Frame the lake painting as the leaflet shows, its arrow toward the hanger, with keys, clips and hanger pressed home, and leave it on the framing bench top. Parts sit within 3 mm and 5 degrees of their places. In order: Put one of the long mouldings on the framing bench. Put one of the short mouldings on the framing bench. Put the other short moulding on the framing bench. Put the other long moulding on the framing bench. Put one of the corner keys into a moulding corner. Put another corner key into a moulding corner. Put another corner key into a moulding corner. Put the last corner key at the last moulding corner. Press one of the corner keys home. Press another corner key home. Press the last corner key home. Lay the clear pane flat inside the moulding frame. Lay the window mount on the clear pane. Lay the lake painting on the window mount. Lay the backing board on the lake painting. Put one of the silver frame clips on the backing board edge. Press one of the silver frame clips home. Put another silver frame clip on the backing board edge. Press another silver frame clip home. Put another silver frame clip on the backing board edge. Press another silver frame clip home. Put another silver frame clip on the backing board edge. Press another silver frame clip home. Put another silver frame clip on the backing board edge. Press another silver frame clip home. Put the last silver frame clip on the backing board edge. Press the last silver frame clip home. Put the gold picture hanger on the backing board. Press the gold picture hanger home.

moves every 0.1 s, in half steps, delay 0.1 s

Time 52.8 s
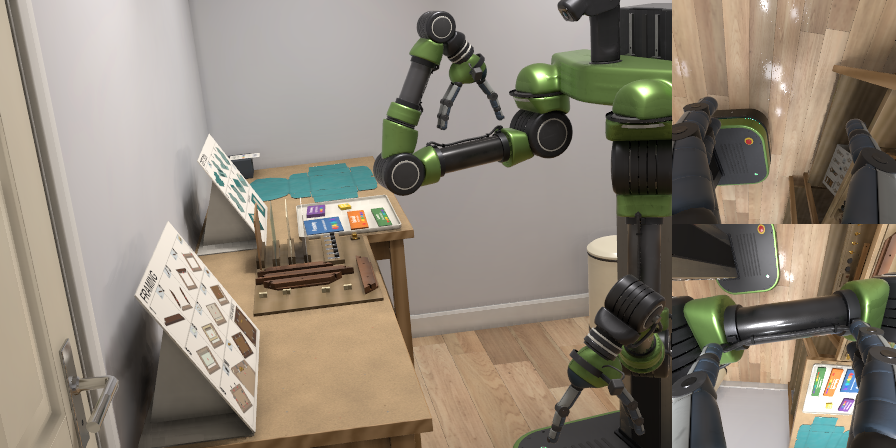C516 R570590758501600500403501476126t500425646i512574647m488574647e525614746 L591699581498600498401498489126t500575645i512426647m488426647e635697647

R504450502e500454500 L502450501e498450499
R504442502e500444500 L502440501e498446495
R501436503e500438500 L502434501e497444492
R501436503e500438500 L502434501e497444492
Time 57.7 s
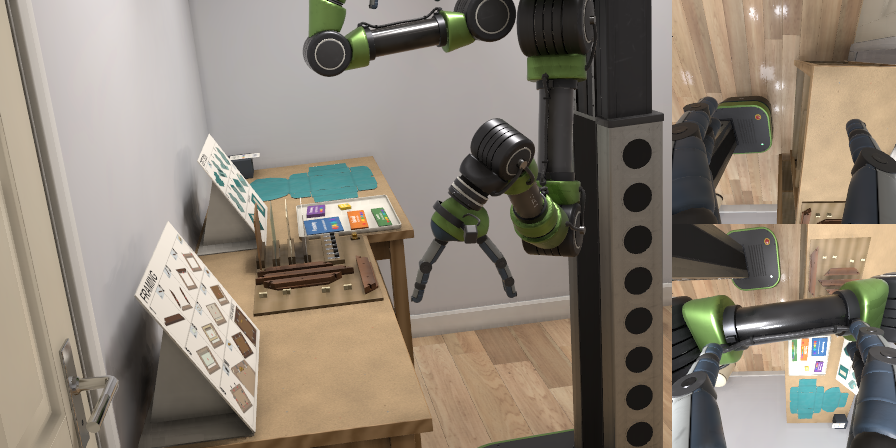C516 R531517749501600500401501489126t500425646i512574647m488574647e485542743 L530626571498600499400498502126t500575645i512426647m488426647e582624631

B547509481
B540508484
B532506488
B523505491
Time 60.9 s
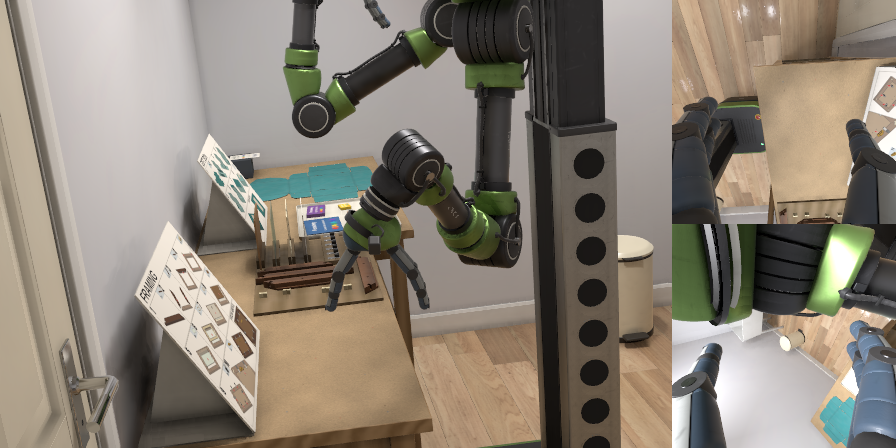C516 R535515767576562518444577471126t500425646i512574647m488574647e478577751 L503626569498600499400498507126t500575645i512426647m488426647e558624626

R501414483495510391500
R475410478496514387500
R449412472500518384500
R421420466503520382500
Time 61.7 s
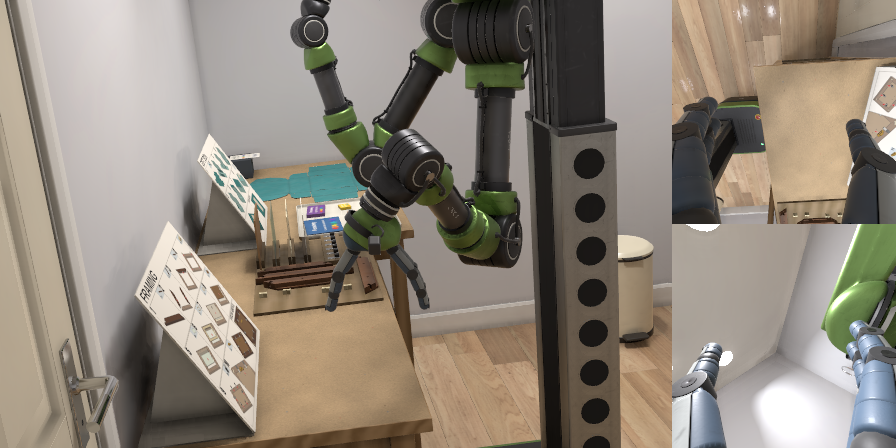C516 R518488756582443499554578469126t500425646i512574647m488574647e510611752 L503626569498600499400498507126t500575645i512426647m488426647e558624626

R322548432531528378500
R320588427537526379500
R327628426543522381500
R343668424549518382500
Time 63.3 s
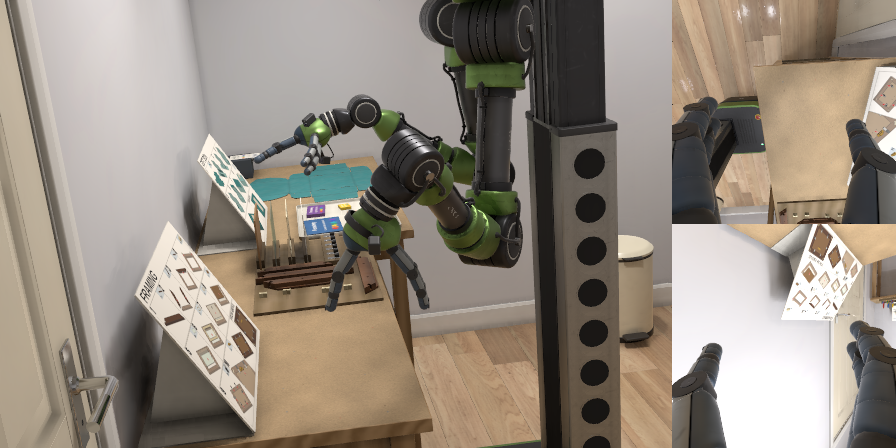C516 R461601719440544433577508437126t500425646i512574647m488574647e580624755 L503626569498600499400498507126t500575645i512426647m488426647e558624626

R561602489582472457500
R564582497574472460500
R566564504566474463500
R566550509560476467500
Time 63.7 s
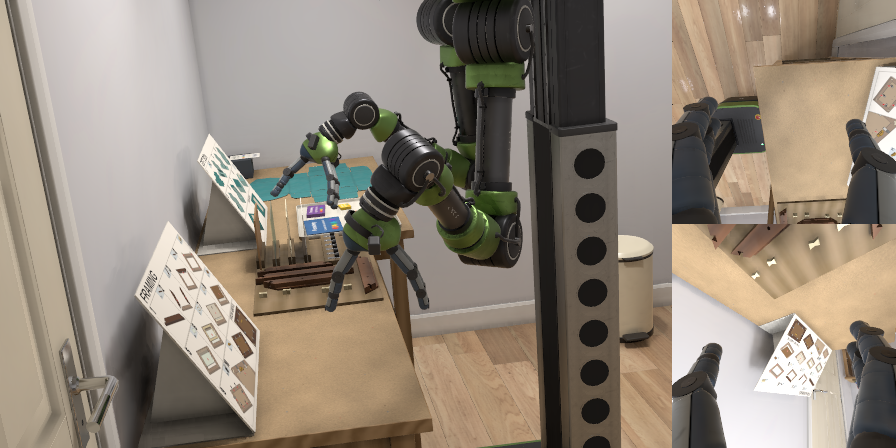C516 R471619717465582456588513455126t500425646i512574647m488574647e573625756 L503626569498600499400498507126t500575645i512426647m488426647e558624626

R562538512553478468500
R560528513548480470500
R554518512542482474500
R549512512535484478500
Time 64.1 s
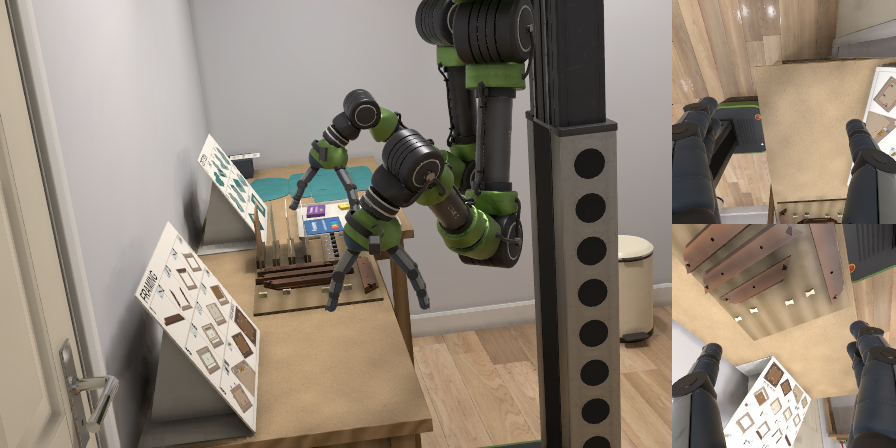C516 R481626719485597480595509469126t500425646i512574647m488574647e568626756 L503626569498600499400498507126t500575645i512426647m488426647e558624626

R541508511530486480500
R535504511524490484500
R529502508519492486500
R522500505513494490500
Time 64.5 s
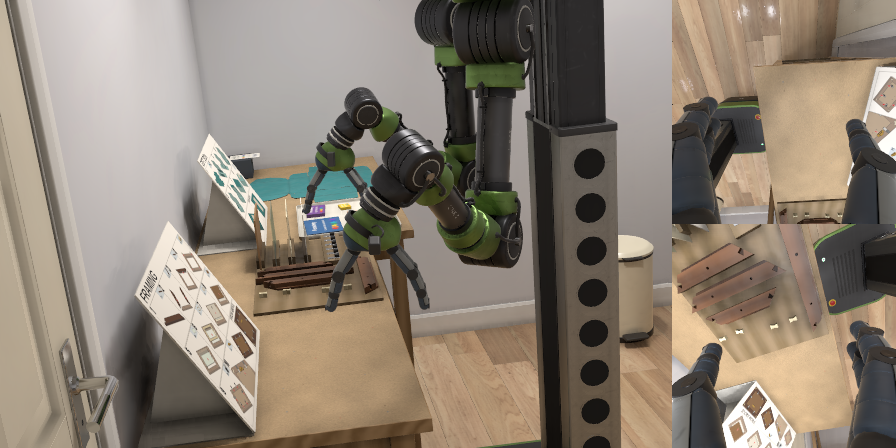C516 R488627721496600496597503478126t500425646i512574647m488574647e565626755 L503626569498600499400498507126t500575645i512426647m488426647e558624626

R514500504
R507500503503498497500
hold
hold
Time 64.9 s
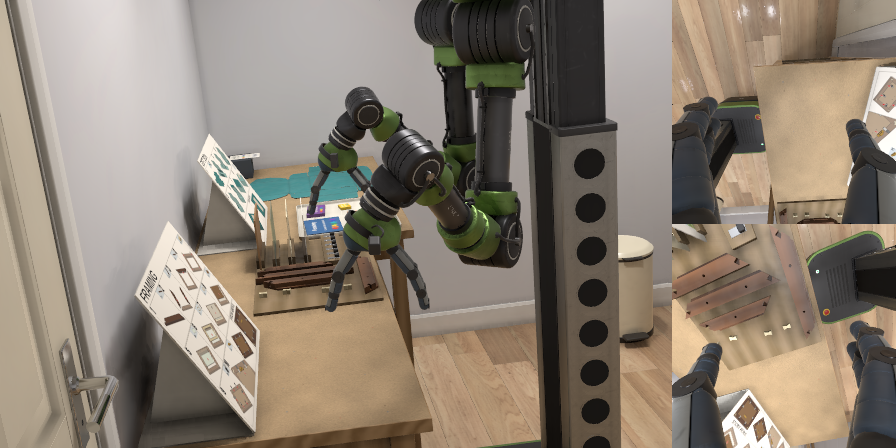C516 R490627722500600501598500480126t500425646i512574647m488574647e564626755 L503626569498600499400498507126t500575645i512426647m488426647e558624626

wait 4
R503498503
hold
hold
hold
R508516506500496500500t500505500i500495500m500495500
R512534512500490500500t500512500i500488500m500488500
R522560520500484500500t500512500i500489500m500489500
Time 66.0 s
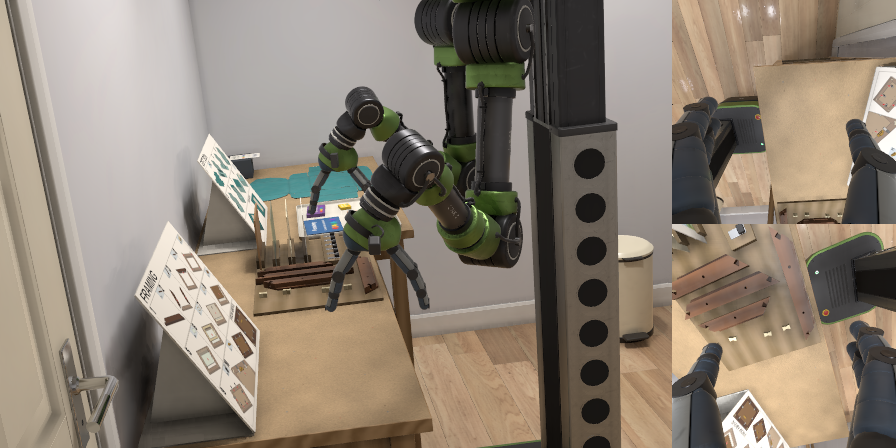C516 R490628722500600501598501480126t500426646i512572647m488572647e565626755 L503626569498600499400498507126t500575645i512426647m488426647e558624626

R525578528500478500500t500511499i500489499m500489499
R530590531498476499500t500511500i500489500m500489500
R532592531498474499500t500511500i500489500m500489500
R529586528497476501500t500512500i500488500m500488500
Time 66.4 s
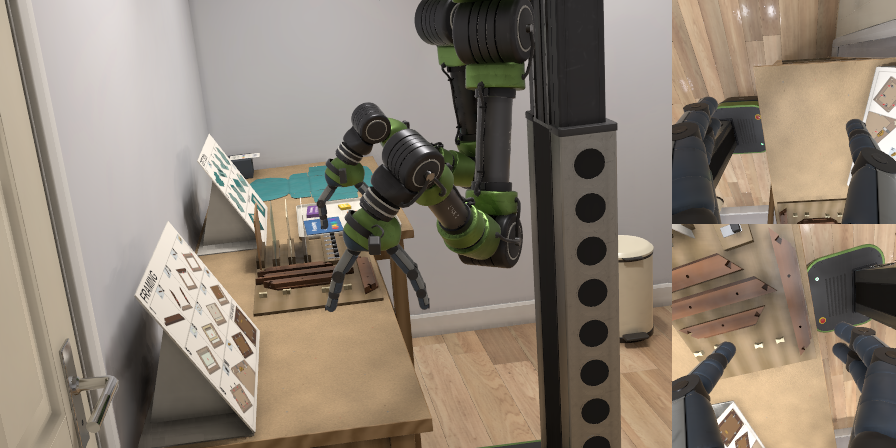C516 R494639726500600501600500491098t500442646i512557647m488557647e577624762 L503626569498600499400498507126t500575645i512426647m488426647e558624626

R526574526499480502500t500511500i500489500m500489500
R520558519499484502500t500511500i500489500m500489500
R515542515t500512500i500488500m500488500
R509524510500494500500t500501500i500499500m500499500
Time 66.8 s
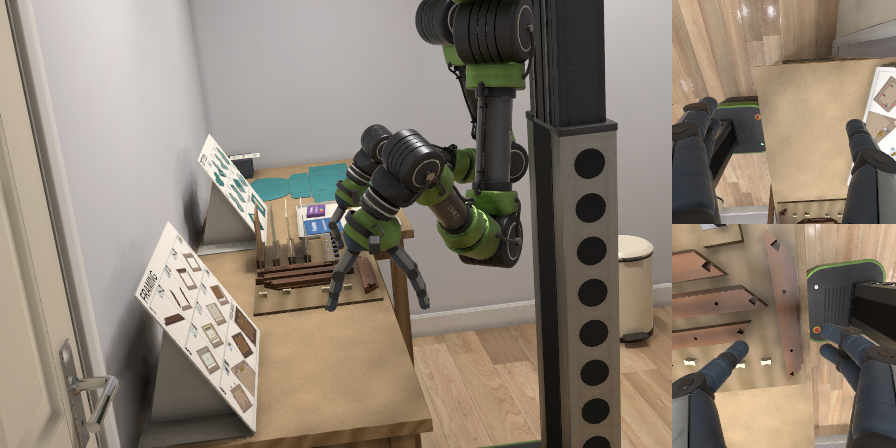C516 R498653730500600500600500504067t500457646i512542647m488542647e591620767 L503626569498600499400498507126t500575645i512426647m488426647e558624626

Rt500507499i500494499m500494499
Rt500504500i500497500m500497500
R502500501t500505500i500495500m500495500
Rt500506500i500496500m500496500
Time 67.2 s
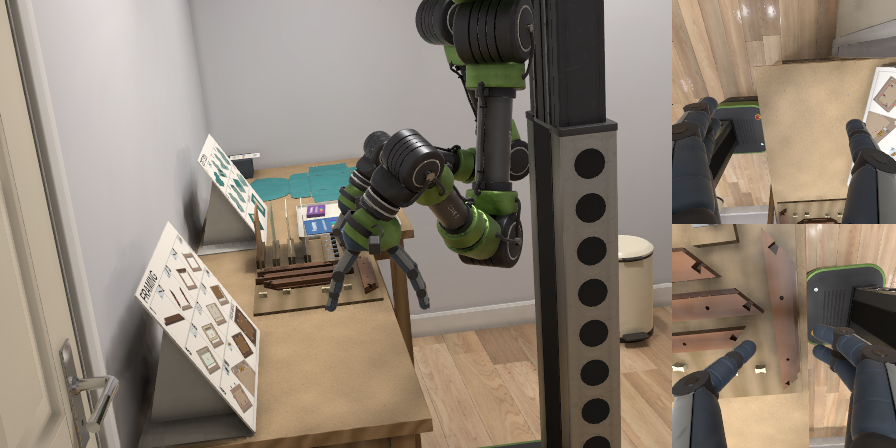C516 R499655731500600500600500506056t500463645i512536646m488536646e592619767 L503626569498600499400498507126t500575645i512426647m488426647e558624626

Rt500515497i500488498m500488498
Rt500500499i500499500m500499500
Rt500496500
hold
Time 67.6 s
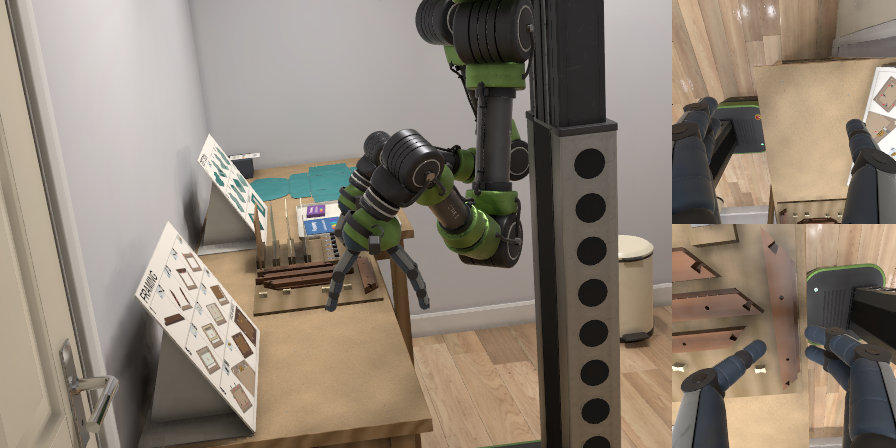C516 R499655731500600500600500506038t500473644i512529646m488529646e592619767 L503626569498600499400498507126t500575645i512426647m488426647e558624626

Rt500497501
hold
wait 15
Rt500505500i500495500m500495500
R502504501
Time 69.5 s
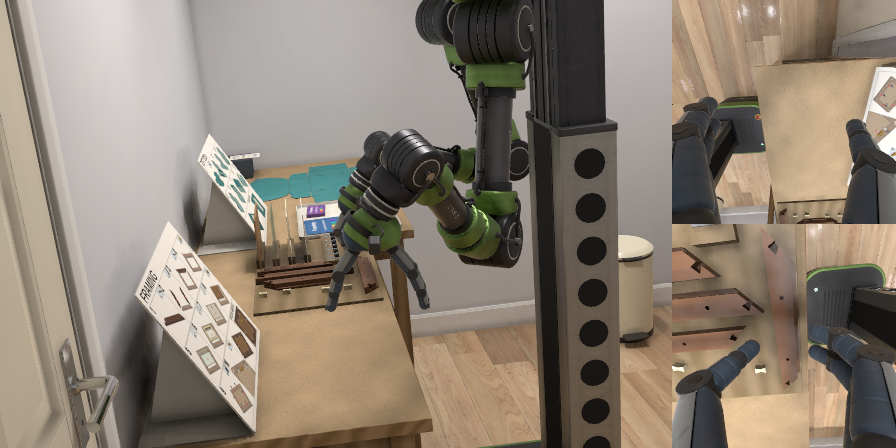C516 R499655731500600500600500506049t500466645i512533647m488533647e592619767 L503626569498600499400498507126t500575645i512426647m488426647e558624626

R500510500t500505500i500495500m500495500
R501514498t500505499i500496499m500496499
R501514498501498498500t500501500i500498500m500498500
R503514499
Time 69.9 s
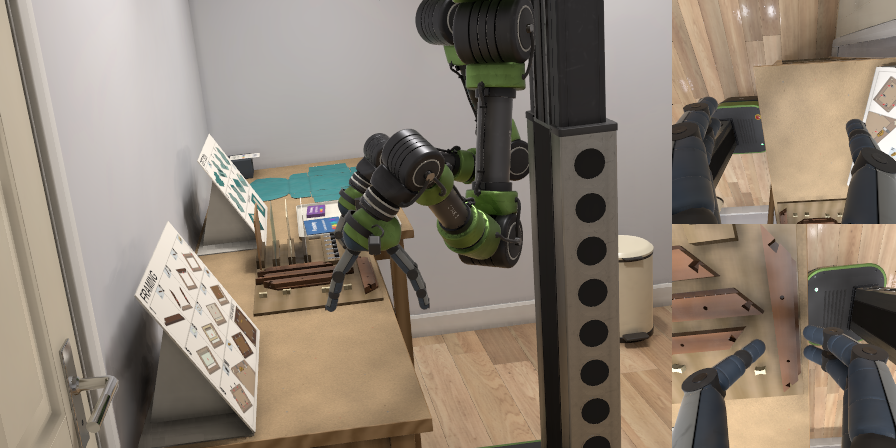C516 R499657731500600500600500506037t500473645i512527646m488527646e592619767 L503626569498600499400498507126t500575645i512426647m488426647e558624626

R503514499499500497500
R503514499499500497500
R501514498
R502514496
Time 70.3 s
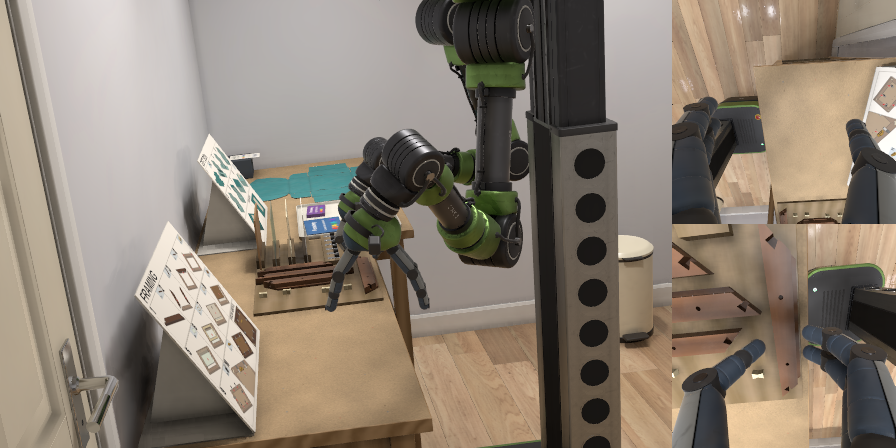C516 R499659730502600500600498506038t500472645i512527646m488527646e592620767 L503626569498600499400498507126t500575645i512426647m488426647e558624626

R502514496501500498500
R503514497
R503514499
R503514499499500497500
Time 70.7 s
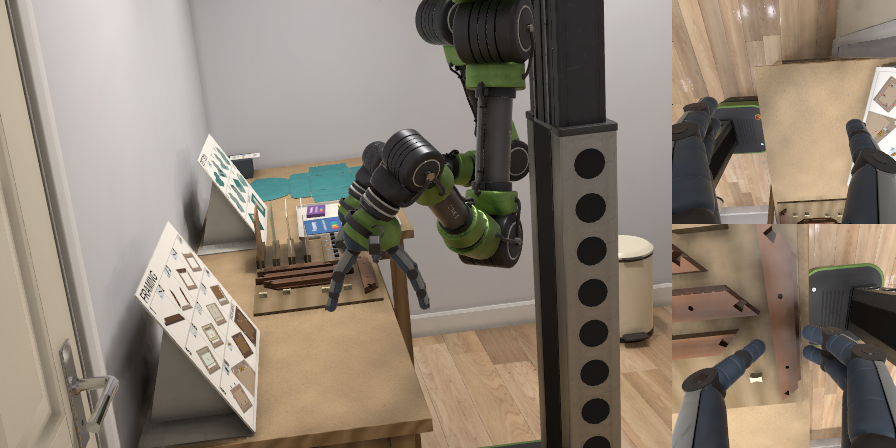C516 R499662730503600501600497506038t500472645i512527646m488527646e591620767 L503626569498600499400498507126t500575645i512426647m488426647e558624626

R503514499
R501514498
R501514498
R501514498
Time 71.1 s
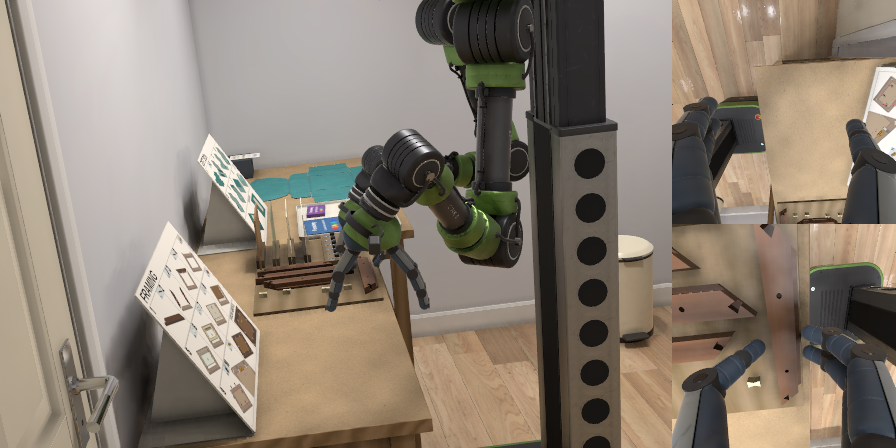C516 R499664729504600500600496506038t500472645i512527646m488527646e591620767 L503626569498600499400498507126t500575645i512426647m488426647e558624626

R503516499
R503516499
R502514501501500498500
R502514501
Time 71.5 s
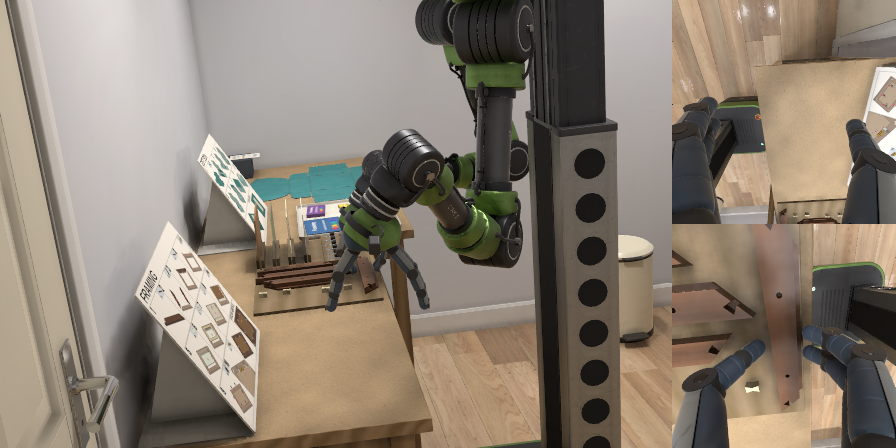C516 R499667729504600500600496506038t500472645i512527646m488527646e591620767 L503626569498600499400498507126t500575645i512426647m488426647e558624626

R502512501
R502510501
hold
hold
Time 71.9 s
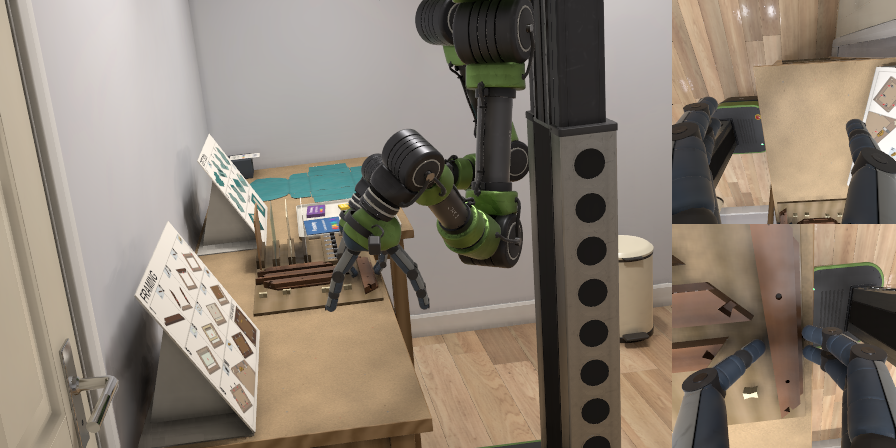C516 R499669729505600501600495506038t500472645i512527646m488527646e591620767 L503626569498600499400498507126t500575645i512426647m488426647e558624626

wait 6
Rt500504500i500496500m500496500
R500498500t500511500i500489500m500489500
Rt500504499i500497499m500497499
Rt500508497i500494498m500494498
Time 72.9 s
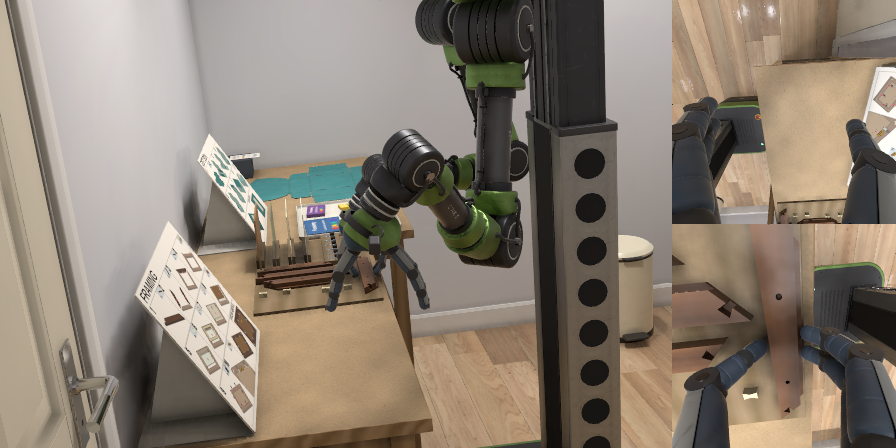C516 R499669729505600501600495506026t500478646i512521647m488521647e591620767 L503626569498600499400498507126t500575645i512426647m488426647e558624626

Rt500512496i500491497m500491497
hold
Ri500491498m500491498
Ri500490497m500490497
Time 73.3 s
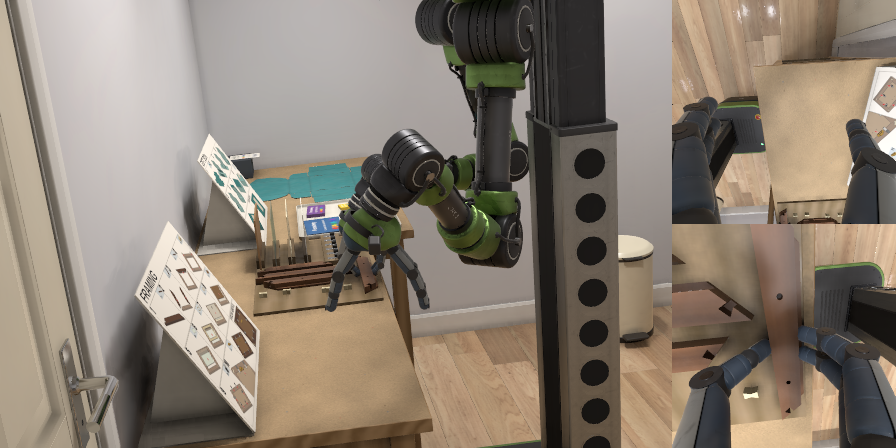C516 R499669729505600501600495506024t500480644i512521646m488521646e591620767 L503626569498600499400498507126t500575645i512426647m488426647e558624626

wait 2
R501478503
R501460498
R490448474
R477452447
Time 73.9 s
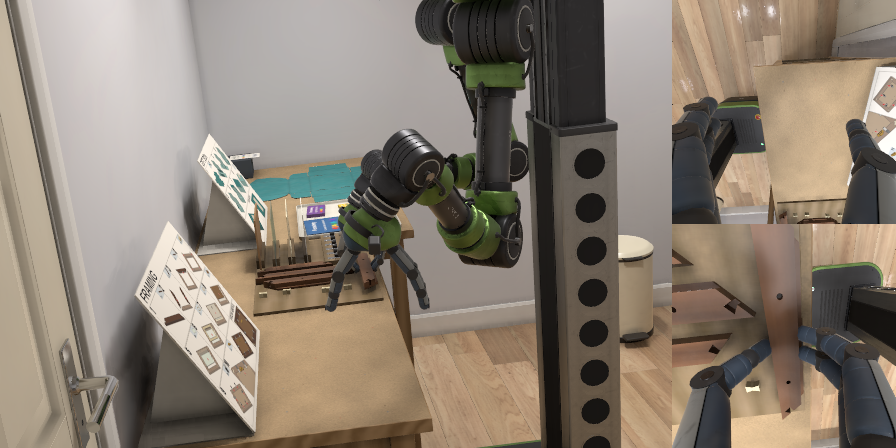C516 R499665728505600501600495506024t500480645i512521646m488521646e591620767 L503626569498600499400498507126t500575645i512426647m488426647e558624626

R465466420
R458480406
R457492399
R457496399
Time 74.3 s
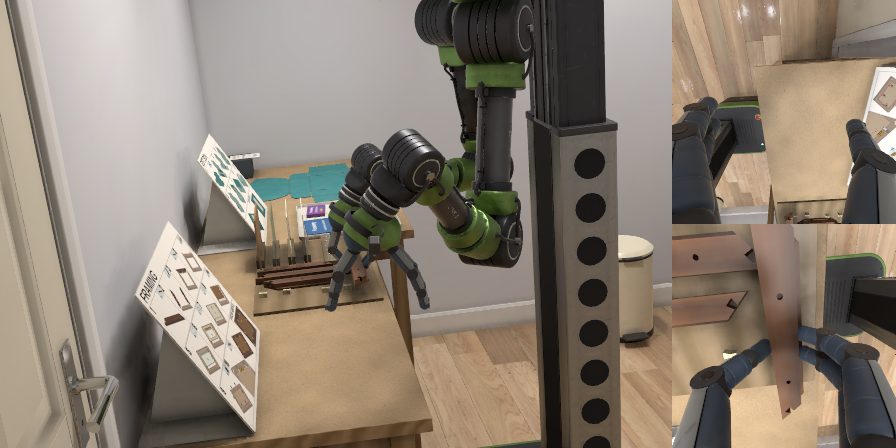C516 R493660716505600501600495506024t500480645i512521646m488521646e579623764 L503626569498600499400498507126t500575645i512426647m488426647e558624626

R457496399
R456496400
R457496399499500497500
R457498399
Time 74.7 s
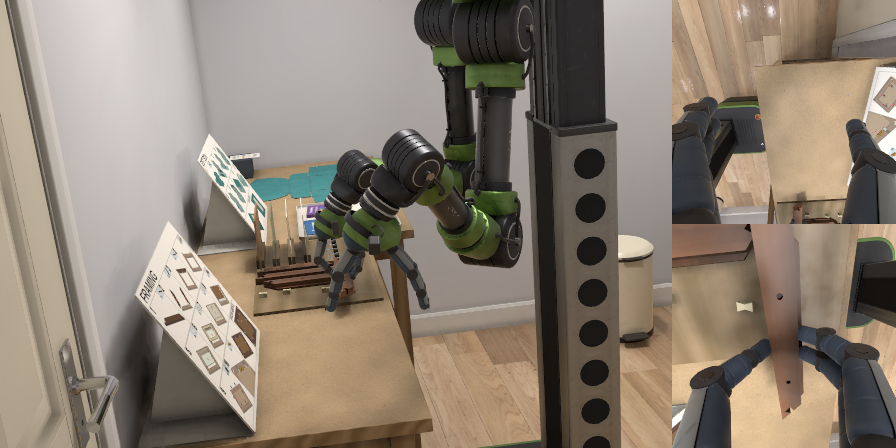C516 R486660699505600501600495506024t500480645i512521646m488521646e564626756 L503626569498600499400498507126t500575645i512426647m488426647e558624626

R457498399
R456500400
R456498400
R454498400500500500500
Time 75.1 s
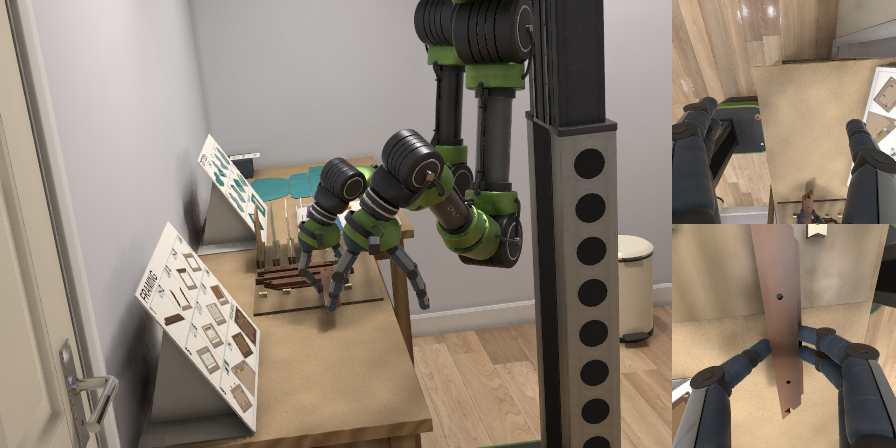C516 R478660682507600501600493506024t500480645i512521646m488521646e552625744 L503626569498600499400498507126t500575645i512426647m488426647e558624626

R457498399
R457498399
R457500399
R456506405
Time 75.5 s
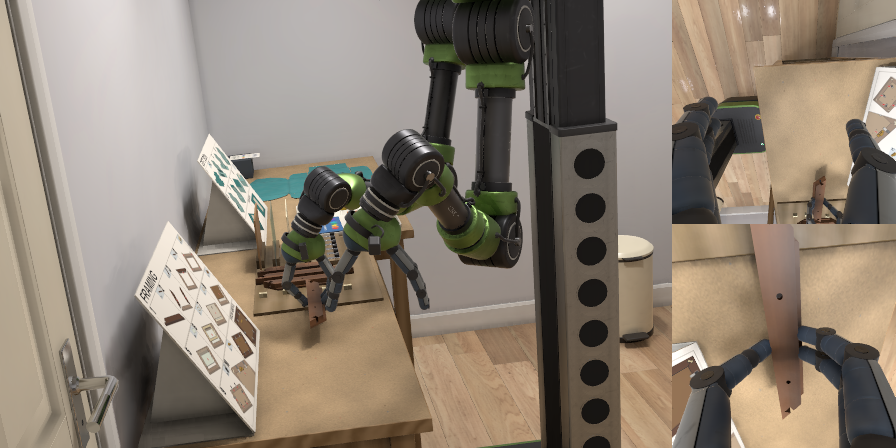C516 R470660665507600502600493506023t500480645i512521646m488521646e541621731 L503626569498600499400498507126t500575645i512426647m488426647e558624626

R465522424 L501498503
R478540449498500499500
R490546474
R496540489
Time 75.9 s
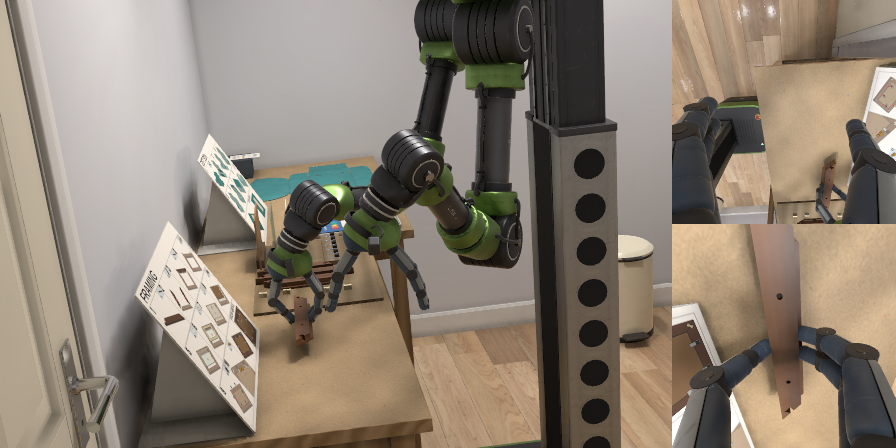C516 R464664653507600502600492506023t500480645i512521646m488521646e533616720 L503626569498600499400498507126t500575645i512426647m488426647e558624626

R500524500
hold
hold
hold
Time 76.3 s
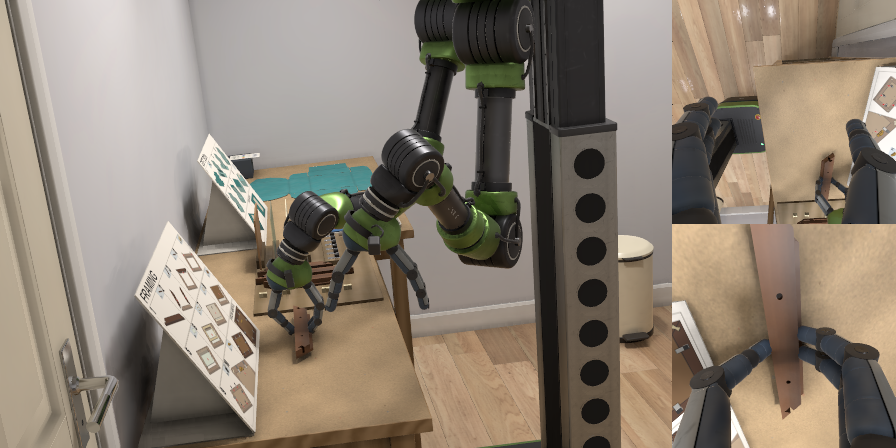C516 R464669652508600501600492506023t500480645i512521646m488521646e533615719 L503626569498600499400498507126t500575645i512426647m488426647e558624627

hold
R502500501
hold
R502502501
R502502501
R501504503
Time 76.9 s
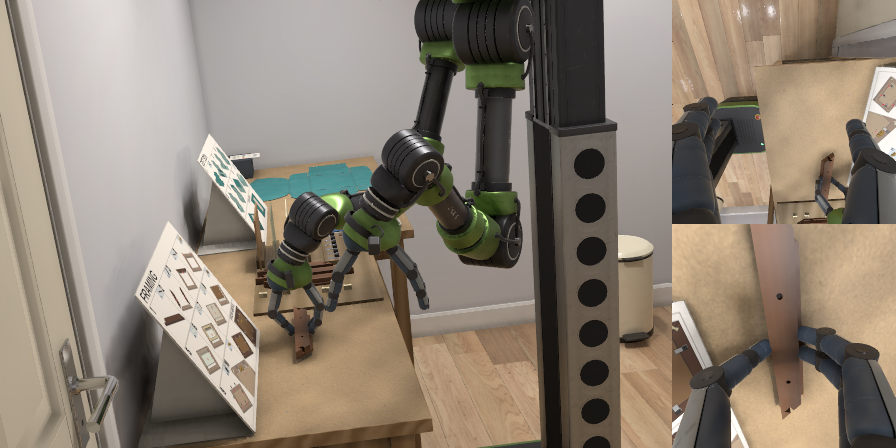C516 R464669652507600501600493506023t500480645i512521646m488521646e533615719 L503626569498600499400498507126t500575645i512426647m488426647e558624626

hold
R501502503
R504502502
R504504502
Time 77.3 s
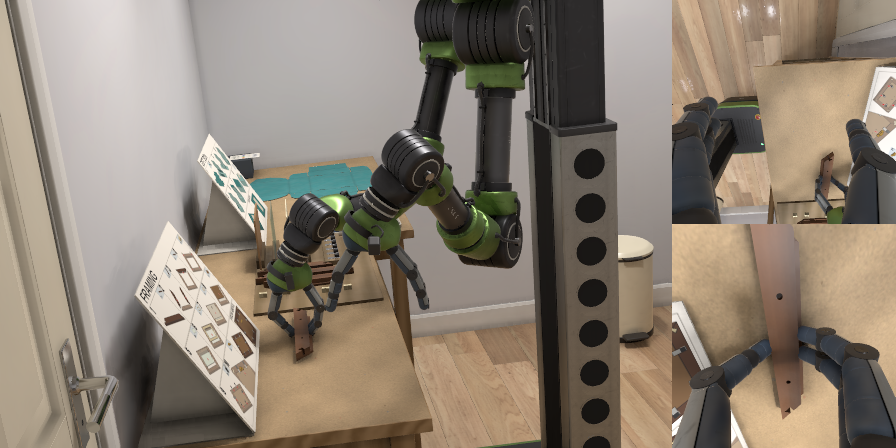C516 R464670652507600501600493506023t500480645i512521646m488521646e533615719 L503626569498600499400498507126t500575645i512426647m488426647e558624626

R504504502
R501504503
hold
R501502503
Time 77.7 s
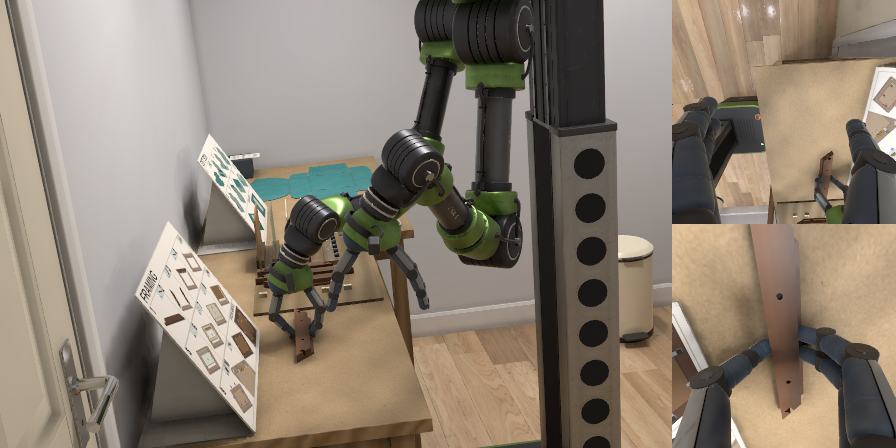C516 R464671652507600501600493506023t500480645i512521646m488521646e533615719 L503626569498600499400498507126t500575645i512426647m488426647e558624626

R502504501
R502506501
R501498503
hold
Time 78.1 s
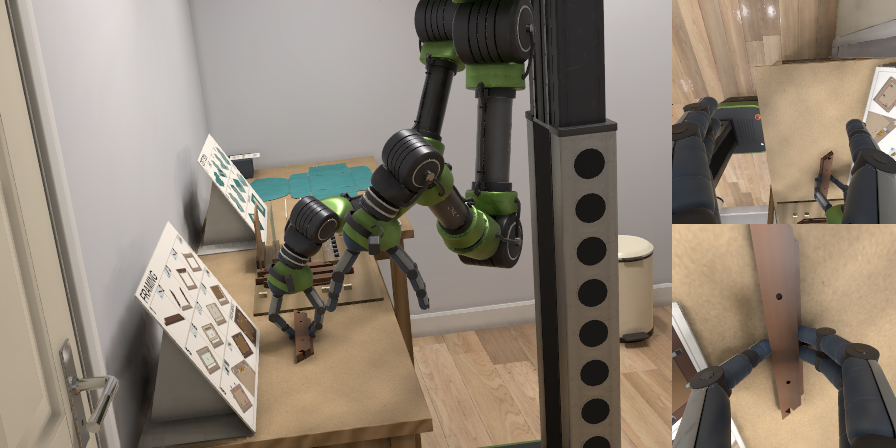C516 R464671652508600501600492506024t500480645i512521646m488521646e533615719 L503626569498600499400498507126t500575645i512426647m488426647e558624626

hold
hold
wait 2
R502498501t500505498i500494498m500494498
Rt500501500i500499500m500499500
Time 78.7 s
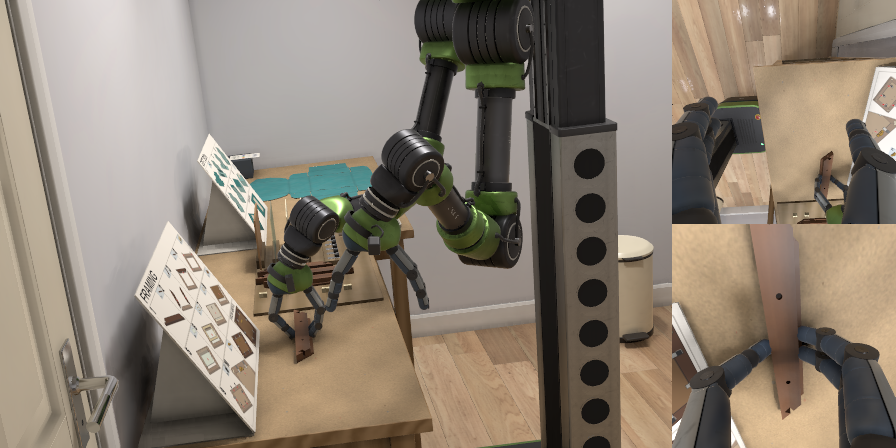C516 R464671652507600501600492506024t500480645i512521646m488521646e533615719 L503626569498600499400498507126t500575645i512426647m488426647e558624626

R502496501t500499500i500501500m500501500
Rt500498500i500503500m500503500
Rt500497500i500504500m500504500
Rt500494500i500505500m500505500
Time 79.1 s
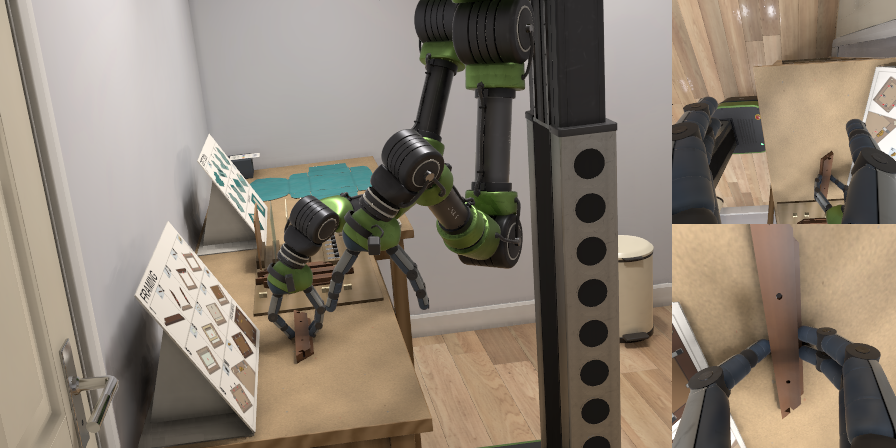C516 R464671652507600501600493506027t500478645i512522646m488522646e533615719 L503626569498600499400498507126t500575645i512426647m488426647e558624626

hold
Rt500496500i500503500m500503500
hold
hold
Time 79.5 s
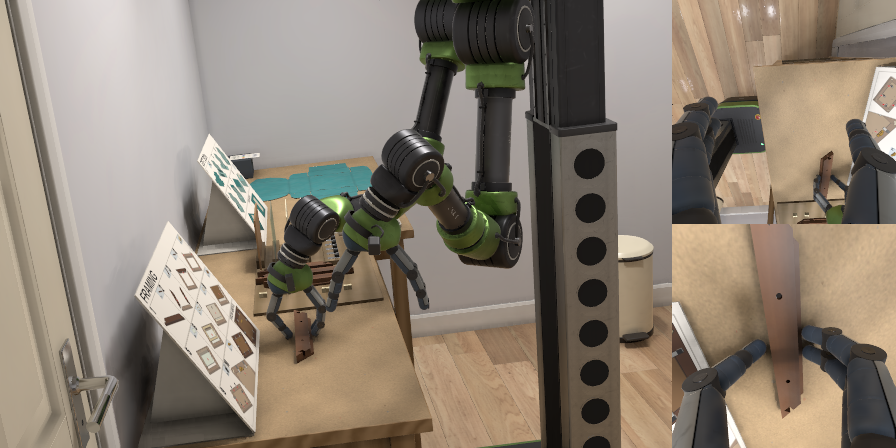C516 R464670652507600501600493506038t500472645i512527646m488527646e533615719 L503626569498600499400498507126t500575645i512426647m488426647e558624626

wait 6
R502496501 L501496503
R502486501e499486497 L501486503e498488499
R502470501e499470497 L501468503e500470500
R501450503e498452499 L502450501e499454497
R501436503e498444499 L504434502e496444494
